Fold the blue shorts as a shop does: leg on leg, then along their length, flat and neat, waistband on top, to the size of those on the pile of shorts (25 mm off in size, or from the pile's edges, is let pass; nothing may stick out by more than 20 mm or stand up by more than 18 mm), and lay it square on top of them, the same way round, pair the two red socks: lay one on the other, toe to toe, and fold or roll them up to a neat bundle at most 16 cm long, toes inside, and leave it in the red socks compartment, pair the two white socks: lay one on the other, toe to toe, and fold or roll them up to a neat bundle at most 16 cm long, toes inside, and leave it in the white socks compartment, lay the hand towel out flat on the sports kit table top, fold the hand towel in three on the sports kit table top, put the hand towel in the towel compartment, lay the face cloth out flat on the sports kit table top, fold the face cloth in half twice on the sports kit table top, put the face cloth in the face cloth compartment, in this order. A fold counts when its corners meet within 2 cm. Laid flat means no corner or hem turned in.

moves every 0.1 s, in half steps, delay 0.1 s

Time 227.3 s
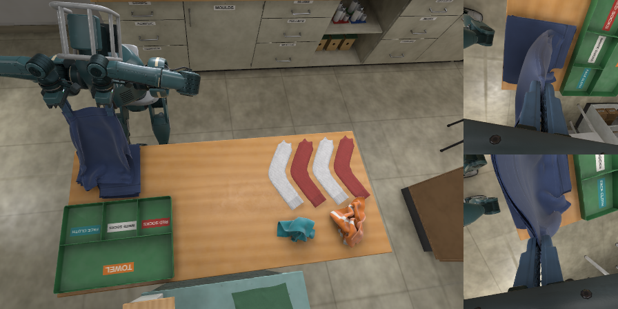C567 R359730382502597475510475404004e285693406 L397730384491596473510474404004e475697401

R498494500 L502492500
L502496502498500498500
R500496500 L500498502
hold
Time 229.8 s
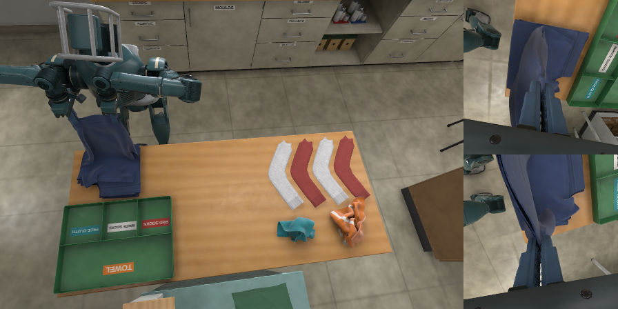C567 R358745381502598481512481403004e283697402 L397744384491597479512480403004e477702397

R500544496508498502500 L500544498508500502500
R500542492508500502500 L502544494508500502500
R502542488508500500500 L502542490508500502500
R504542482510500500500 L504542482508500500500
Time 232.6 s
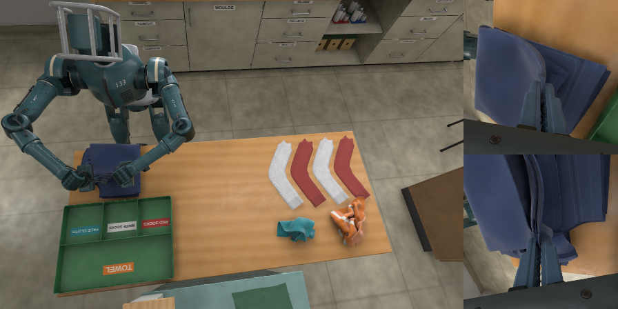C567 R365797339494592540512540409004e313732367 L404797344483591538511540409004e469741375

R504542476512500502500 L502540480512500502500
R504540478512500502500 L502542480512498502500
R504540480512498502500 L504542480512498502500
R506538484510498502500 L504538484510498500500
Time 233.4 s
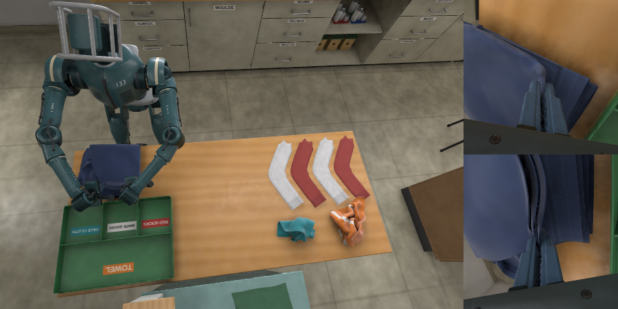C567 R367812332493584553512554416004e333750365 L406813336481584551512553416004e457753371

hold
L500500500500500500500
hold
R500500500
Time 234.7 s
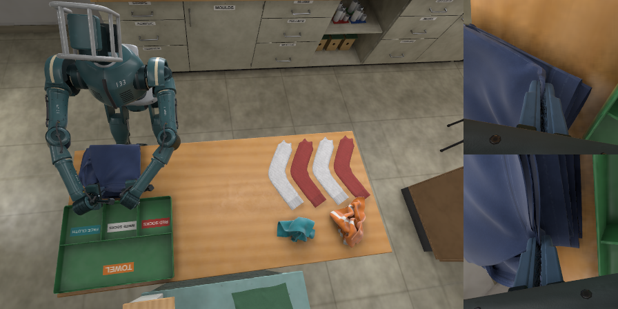C567 R367818329493585553511553416004e339756366 L405818335482583553510555417004e452757370

R498506496
hold
hold
hold
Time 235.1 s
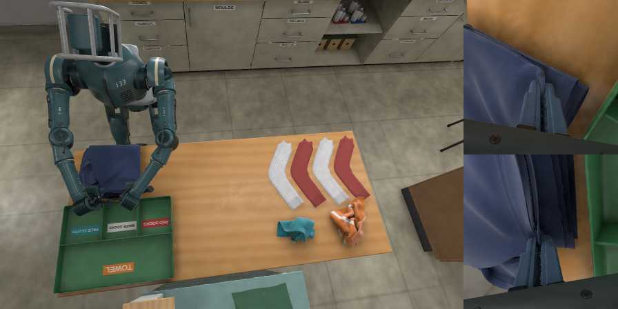C567 R366819328493585553511553416004e341757367 L405819334482583553510555417004e450758370

R500498500500500500518 L498498498500500500518
R500496500
R500494500 L498496500
R498494500 L500496500
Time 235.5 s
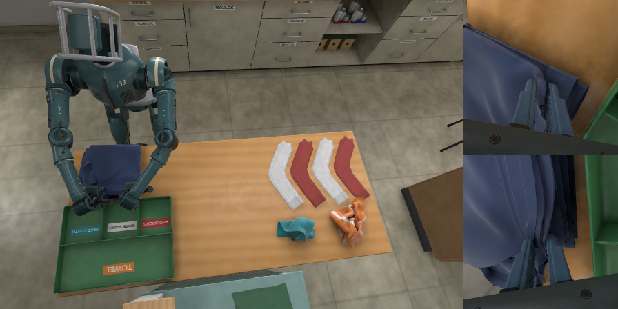C567 R366819328493585553511553416020e340757366 L405819334482583553510555417018e450758370

L500496500
R500498500 L500498500
hold
hold
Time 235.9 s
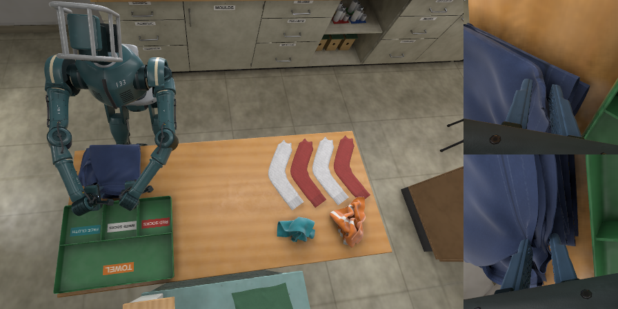C567 R366818328493585553511553416022e339756366 L404818334482583553510555417022e450758370

hold
R502488490492500500500 L504486488494500500500
R506474482484502498500 L506470476488500498500
R504460480478502496500 L508456476482500496500
R500454484474500496500 L508454484476500496500e540450504
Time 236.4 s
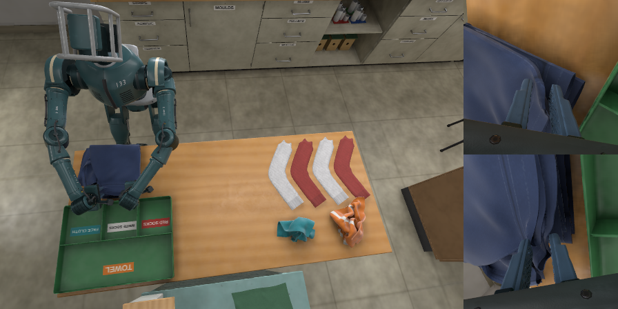C567 R366815326494588548511548413022e336752365 L405815331482585550510552415022e451755370

R494454492470500496500 L510456490470500496500
R488458502470500496500 L510460496468500496500
R480464508472500496500e424434513 L510462500468500496500
R476468512476500496500 L510464502470500498500
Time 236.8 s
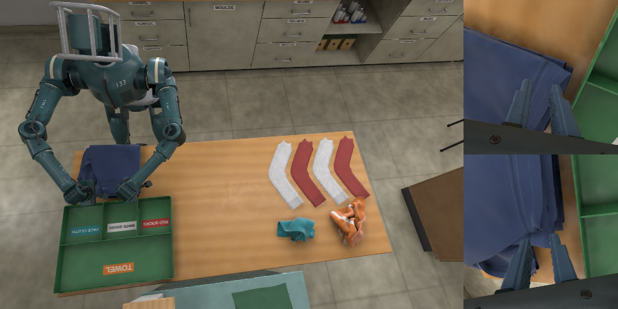C567 R365806325496596528511529405022e321739365 L407806329485594531511533406022e461745372

R472470516480500496500 L512468506476500500500
R468472520486500498500 L514470510484500500500
R462474522490500500500 L516472520488498500500
R456476526490500498500 L520472530488498502500
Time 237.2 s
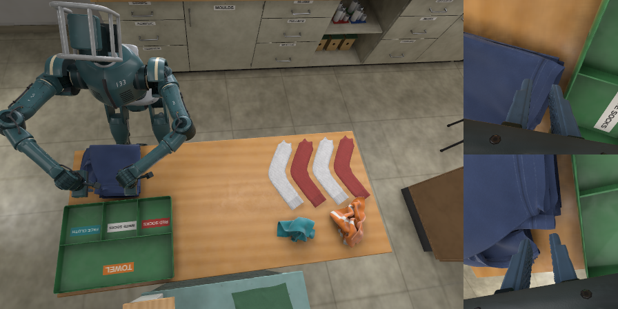C567 R359800328498599513512513402022e307728369 L409799330486598514511516402022e471738376

R452478534490500498500 L522474540486500502500
R448480540490500498500 L522476544486500502500
R450484540492500500500 L520480544488500502500
R452488538494500500500 L520484542492500502500
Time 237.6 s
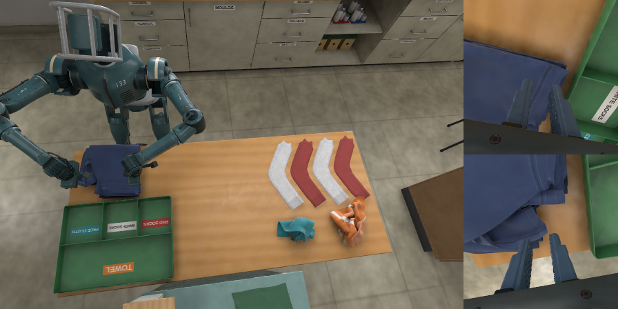C567 R349795335499600505512505401022e293723376 L414793338484599504512505401022e482734383

R458492534494500500500 L518488538494500500500
R468496528 L514492530494500500500
R482498516498500500500 L508496516
hold
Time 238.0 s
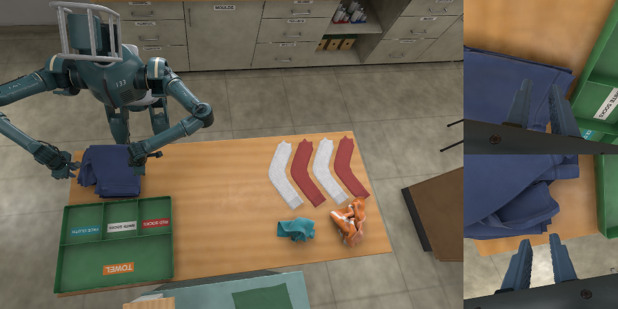C567 R341793342500600500512501401022e282721384 L418790346483599497512500401022e490733389

hold
L500502500
hold
hold
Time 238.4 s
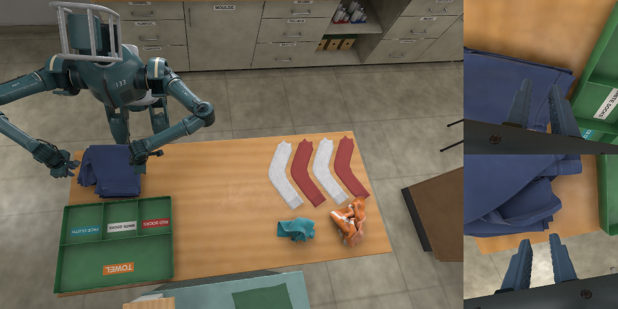C567 R340793343499600500512500401022e281721385 L418790347483599497512499401022e490733390

R500500500500492500508
R500502498500482500500
R500502498500474500500
R502502498500470500500
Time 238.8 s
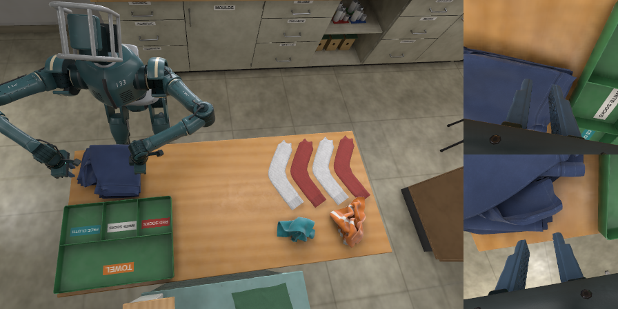C567 R340793343499600500520500402030e281721384 L418790347483599497512499401022e490733390

R502502498500470500500
R502504498500468500500
R502504498500468500500
R500504496500468500500
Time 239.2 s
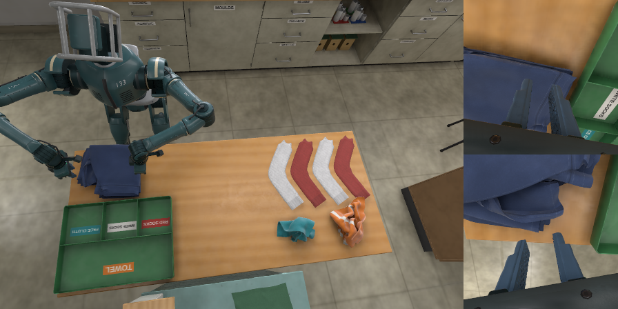C567 R340794342499600500542500409030e281723384 L418790347483599497512499401022e490733390

R500506496500468500500
R502508496500466500500
R502510498500466500500
R502512498500468500500e504502496
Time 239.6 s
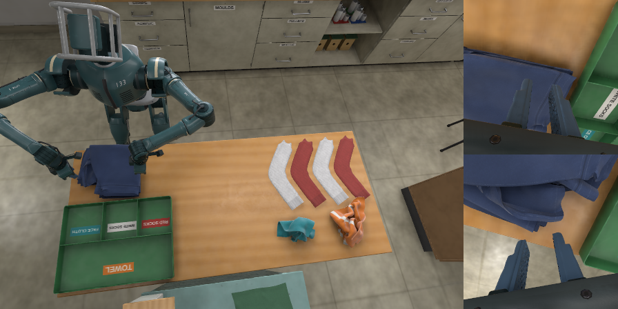C567 R341795341499600500563500422030e281725383 L418790347483599497512499401022e490733390

R502512498500468500500
R504510498500468500500
R504510498500468500500
R502512498500468500500
